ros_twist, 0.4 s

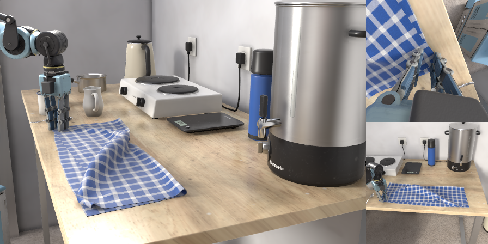R 684 128 903, -1 1 -100, -100 -4 1, 23. Camera 1556 -955 1273, -36 89 -26, 93 38 0

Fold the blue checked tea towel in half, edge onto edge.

twist: {linear: {x: 0.018, y: 0.000, z: -0.001}, angular: {x: 0.00, y: -0.01, z: 0.00}}
gripper: {position: 0.006}
